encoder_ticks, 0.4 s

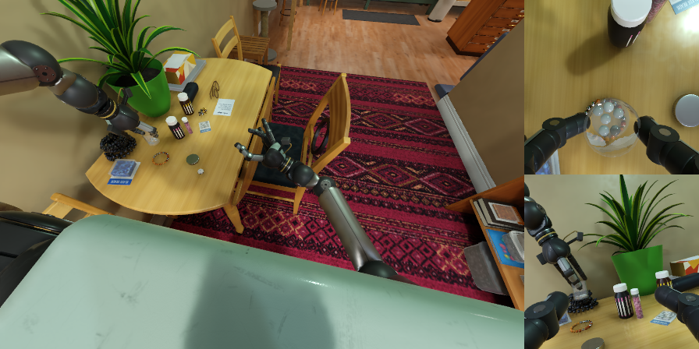R joints 13 10 -33 92 -35 21 117, 511 157 157, 27 92 30, 96 -23 -15, 70, tips 0 -44 145, 23 102 129, 0 43 146, -23 103 129. L joints -1 107 -12 111 -53 4 -157, 479 524 135, 34 -1 -94, -1 -100 1, 35, tips 0 27 144, 23 -78 145, 0 -25 146, -23 -79 145. Torso joints 630. Camera 119 17 606, 50 11 -86, 21 -98 0
2201,2160,1673,3098,1644,2284,3384,70,0,-44,145,23,102,129,0,43,146,-23,103,129,2040,3267,1915,3309,1440,2097,264,35,0,27,144,23,-78,145,0,-25,146,-23,-79,145,630

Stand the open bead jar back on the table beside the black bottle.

2201,2160,1674,3098,1644,2286,3384,70,0,-45,145,23,102,129,0,43,146,-23,103,129,1876,3246,2012,3182,1490,2135,135,20,0,13,140,23,-78,145,0,-2,138,-23,-78,145,630
